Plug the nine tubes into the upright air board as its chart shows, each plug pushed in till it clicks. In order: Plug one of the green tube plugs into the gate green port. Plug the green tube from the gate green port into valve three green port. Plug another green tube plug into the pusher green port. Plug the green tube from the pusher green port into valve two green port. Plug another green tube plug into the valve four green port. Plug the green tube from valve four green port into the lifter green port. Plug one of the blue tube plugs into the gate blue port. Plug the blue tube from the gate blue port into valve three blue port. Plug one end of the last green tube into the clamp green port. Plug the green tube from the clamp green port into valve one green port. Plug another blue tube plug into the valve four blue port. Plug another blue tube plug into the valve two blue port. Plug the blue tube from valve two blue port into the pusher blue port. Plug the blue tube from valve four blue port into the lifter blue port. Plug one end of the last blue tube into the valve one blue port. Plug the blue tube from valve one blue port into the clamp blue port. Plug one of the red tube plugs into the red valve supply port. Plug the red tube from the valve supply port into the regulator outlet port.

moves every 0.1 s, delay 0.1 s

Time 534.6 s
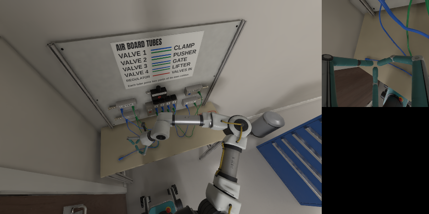C553 R457692313437578499578563502012t500487667i511506667m490506667e592626314 E484553

R472517483501477496500
R471517483501476496500
R471517483501476496500e459518515
R471517484501477496500
R473516484502478496500
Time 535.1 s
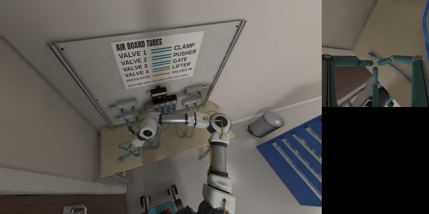C553 R447699305446582480576558529012t500487667i511506667m490506667e576634321 E484553

R481512488502484497500
hold
R496501497
hold
hold
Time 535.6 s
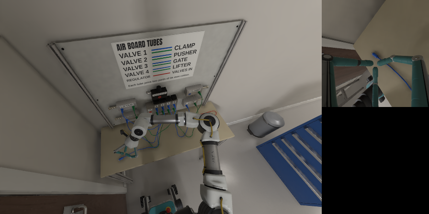C553 R442703301453584472572555543012t500487667i511506667m490506667e565637324 E484553

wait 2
R493510495500501500500
R487522491
R481532487
R480533487499501500500
R485524490500501500500
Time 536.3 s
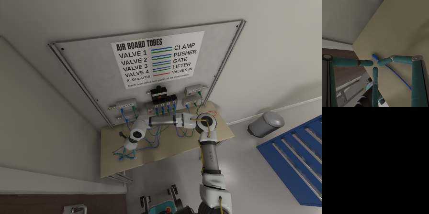C553 R438709299453584472572555542012t500487667i511506667m490506667e561640325 E484553

R492513494
hold
hold
hold
hold
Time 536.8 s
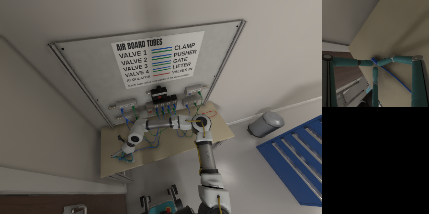C553 R435715297452584473573555542012t500487667i511506667m490506667e557643325 E484553

hold
R499500498t500495500i505503500m495503500
R498502498
R496504498
R495506498m498501500
R494508497
R494509497
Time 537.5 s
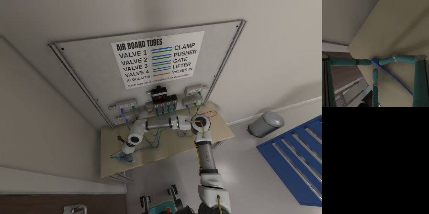C553 R434717297452584473573555542023t500482667i516509667m485509667e556643325 E484553

hold
R497503498
hold
Rm500501501
Ri501501501
Ri501501502
Rt500505500i497498501m504499501
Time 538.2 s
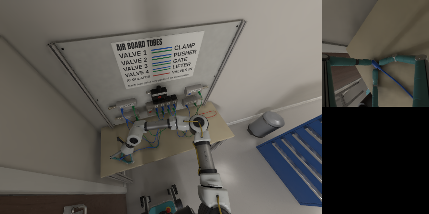C553 R432719297453584473573555542022t500482667i515509666m485508667e554645325 E484553

R500501499m504498501
Ri496498501
Rt500505500i496498500m504498500
Rt500500501i495498500m505498500
Rt500501500i499500500m501500500
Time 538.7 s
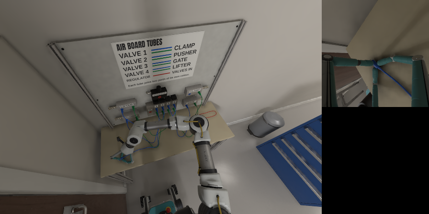C553 R433719297452584473573555542013t500488667i511506668m489506668e554645325 E484553

Rt500503498i496498497m504498497
Rt500504497i495498496m505498496
Rt500505498i494498497
Ri494498497m506498497
Ri493497496m507497496
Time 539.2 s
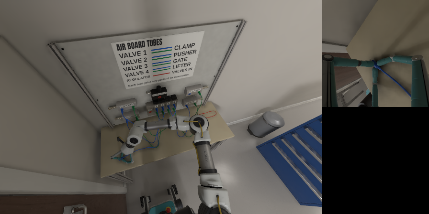C553 R433719297452584473573555542011t500490665i511505667m489505667e554645325 E484553

Ri492497496m508497496
Rt500503499i491496495m509496495
hold
Rt500505498i489496494m511496494
hold
hold
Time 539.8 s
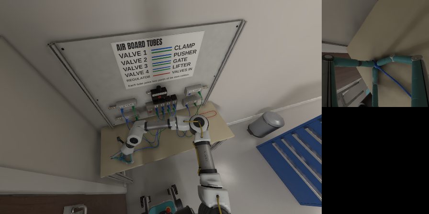C553 R433719297452584473572555542010t500491665i511505667m489505667e555645325 E484553

R500496500t500503500i488496494m512495493
R500489499
R500481499500501500500e502488498
R500474499500502500500t500501500m512497493e504485498
R501468498500505500500i489498494e508480497
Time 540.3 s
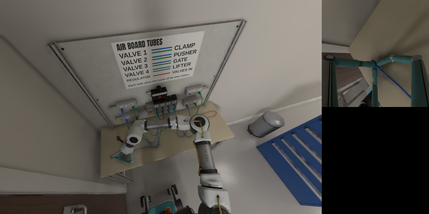C553 R433715297452584473573555541008t500493665i511504667m489505668e555643325 E484553

R503463498499509501500i488498493e513478496
R506459497499514502500m513497492e518470493
R507456497499519503500
R508455496499522503500t500500501
R509455496499523503500
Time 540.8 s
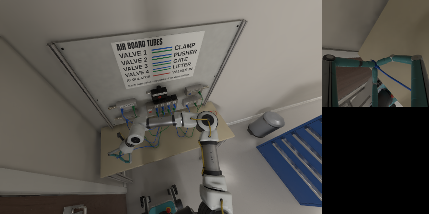C553 R435699296446582481577557527008t500493665i511504667m489505667e560631322 E484553

R512455496499522503500
R515454497499521503500i488499493
R522452499500519503500e532460476
R529449501500517503500i487499493m513498492
R535448502500516502500
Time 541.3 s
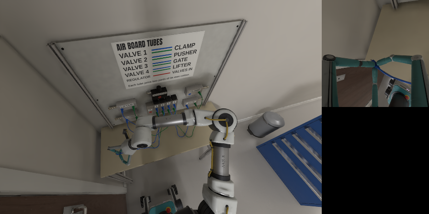C553 R440681297439579498579561503009t500492666i511504667m489505667e570613315 E484553

R538447502500515502500t500500501
R539447503500514501500
R539447503500514501500t500499501e545484471
R540448503500514501500e544487470
R541449505501514502500e543490469
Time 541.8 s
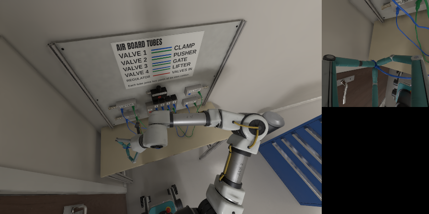C553 R456659301438577511576563486009t500492666i511504667m489505667e588603304 E484553

R543452507501514502500e543497471
R546457510501513501500e542507478
R550464514501513501500e542517483
R553468517501514501500e541525488
R555471519501514501500e540527488
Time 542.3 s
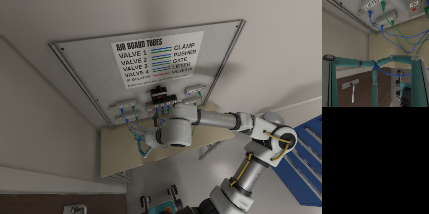C553 R475641306439575524570566473009t500491667i511504667m489505667e605602293 E484553

R555472520501514501500e536529490
R555473520501514501500e533528489
R555473521501514501500
R554476521501514501500
R554481523501514501500e526526488
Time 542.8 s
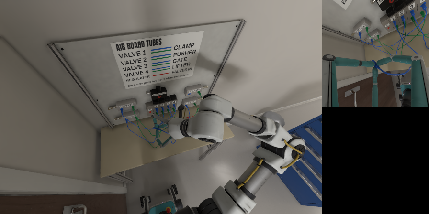C553 R498630316442573536562568460009t500491667i511504667m489505667e619612288 E484553

R552491526502515501500
R551500531502515501500
R550508534502515501500
R550512535502515501500m514498493
R550516536502515501500
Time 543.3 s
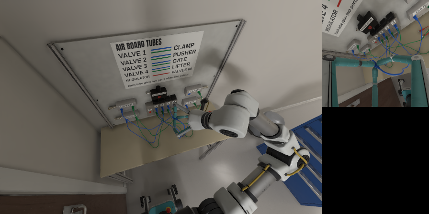C553 R520628330449571549551571450009t500491667i511504667m489505667e629623283 E484553

R549517536502514501500
R548517536502514501500
R546518537502515500500e517525483
R542521539502515500500e514522485
R538524541502516500500e512520487
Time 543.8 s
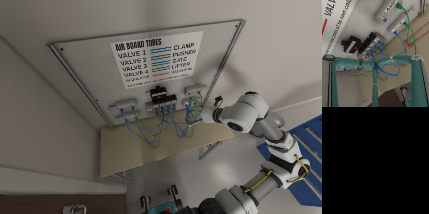C553 R540636346459569560538572443009t500491667i511504667m489505667e637635277 E484553

R532528544502516501500
R528531546502516501500
R523532546503515501500
R519531545503514500500
R512526543502511500500
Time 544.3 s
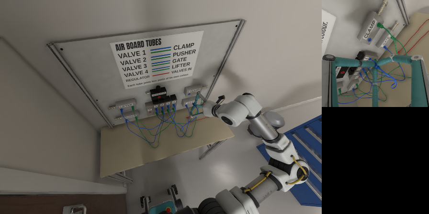C553 R554648366472567569524574438009t500491667i511504667m489505667e640641274 E484553

R504521542502507500500
R496515539501504500500
R493511536
R492506524
R495502513
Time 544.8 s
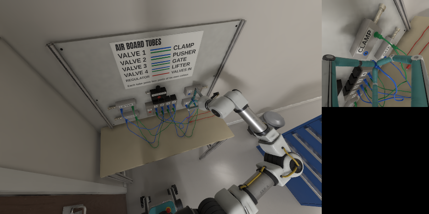C553 R555656383478566572519575437009t500491667i511504667m489505667e636640279 E484553

R498499503
hold
hold
hold
R498498502500502500500e498495501
R496498506500503499500
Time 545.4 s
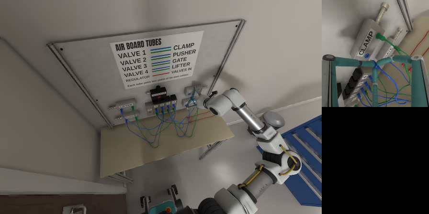C553 R554656385478566572519575437009t500491667i511504667m489505667e635639281 E484553

R494497510499504499500
R494498510499504499500
R495498509
R497499507
R498498505
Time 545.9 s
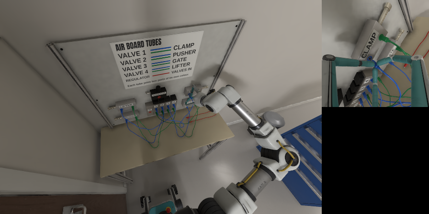C553 R553656389482567572516574435009t500491667i511504667m489505667e632636284 E484553

R498498504501500500500
R498497503507500501500
R498497502512500502500m513498493
R498497501512500503500
Rt500505496i490495495m510494495
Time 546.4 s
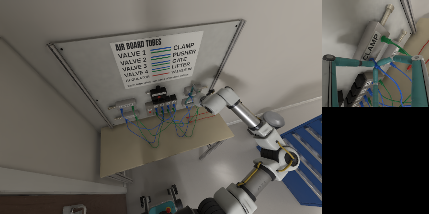C553 R553656391482561577515579441010t500491667i511506667m489507667e632637284 E484553

hold
Ri490495495
Rt500502499
Ri489496495
R499498500503500500500t500501500
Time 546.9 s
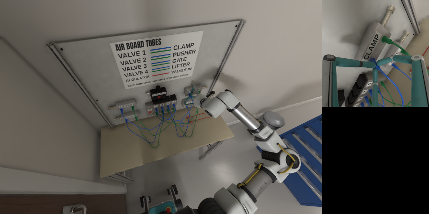C553 R552655392481557580514582445008t500494664i511505667m489506667e634639282 E484553

R499499501508500502500
R498499502513500503500
R498499502516500504500
R498498502517500504500m511496495
R498498502517500504500
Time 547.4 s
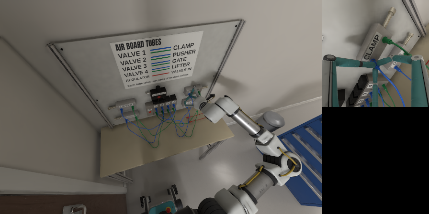C553 R552655393479545587511589456007t500494664i511504667m489506667e636642280 E484553

R498498502514500503500
R498498501509500502500
Ri489497494
R498497501t500503499i489496495m510494495
hold
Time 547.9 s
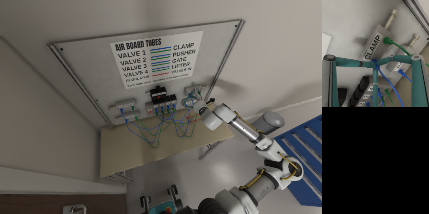C553 R552654393478531592507595470007t500494664i511504667m490506666e639646276 E484553

hold
Rt500501499i490496496m509494496
R498498500501499500500t500496501i495499498m504498498
R499498499t500490503i501503500m498501500
R500499497500498500500t500489504i504504501m496503501
R500501494500497500500i504505501m495503501
R501502491500497500500t500497501i504503501m496502501
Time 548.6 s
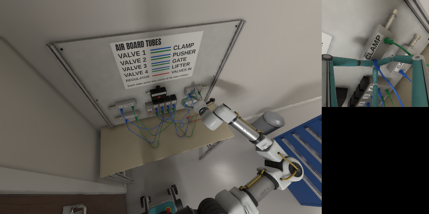C553 R552654393477530592508595471016t500486667i512506667m488507667e640647275 E484553

R502502490500497500500i501501500m499501500
R502502490500497500500
Rm501500500
R500500495
hold
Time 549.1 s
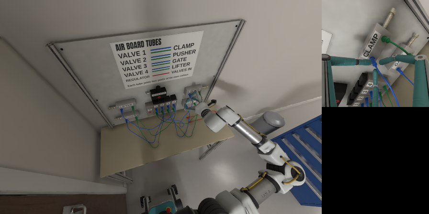C553 R553655390473531591509595471023t500483668i515509668m485509667e642649271 E484553

hold
hold
Rt500506500i496497500m504497500
R498498498
Rt500506500i496498500m504497500
Rt500506500i496498500m504498500
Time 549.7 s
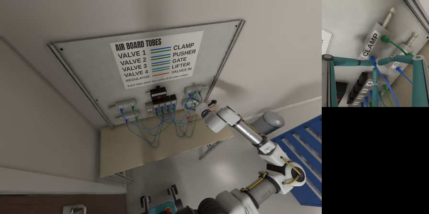C553 R552655390473531591509595471013t500488668i512506667m489506667e642649271 E484553

R499498499i496498500m504498500
R499498500t500500499i496498500m504498500
R499497502i496498500m504498500
R498496504t500503498i498499498m503499498
R498496505t500510496i492495495m508495495
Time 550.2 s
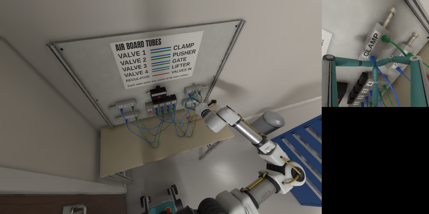C553 R552655390473531591509595470005t500490667i508504667m492504668e642649271 E484553

R498496507t500514492i486492490m514492490
R497498508t500513491i484490489m516490489
R496499509t500513492
R496499509
R496499510i484489490
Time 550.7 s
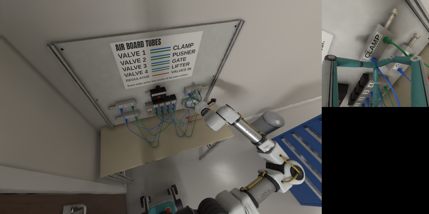C553 R552654392473531591509595471004t500495665i508506666m492506666e641649274 E484553

hold
hold
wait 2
R498500504t500511494i484489491m516489491
R498500502t500507496i488492494m512492494
R499500500t500499501i496497499m503496499
